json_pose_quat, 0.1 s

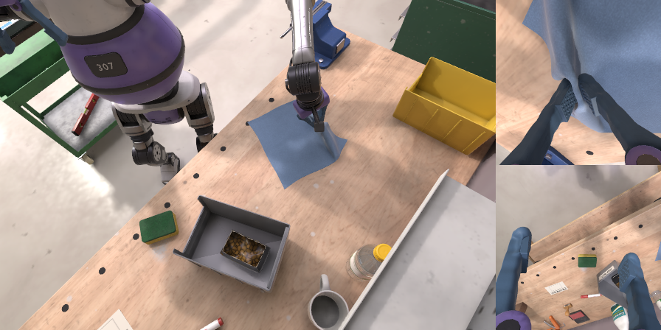R 375 31 421, 0 0 -100, 0 100 0, 100. L 394 628 54, -9 23 -97, 34 -91 -25, 2. Camera 896 475 783, -46 -7 -89, 6 99 -11
{"right": {"position": [0.375, 0.031, 0.421], "rotation": [0.000, 0.000, 1.000, 0.001], "gripper": 0.100}, "left": {"position": [0.394, 0.628, 0.054], "rotation": [0.124, -0.976, -0.177, 0.023], "gripper": 0.002}}

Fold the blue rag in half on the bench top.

{"left": {"position": [0.397, 0.622, 0.052], "rotation": [0.143, -0.974, -0.177, 0.026], "gripper": 0.003}}
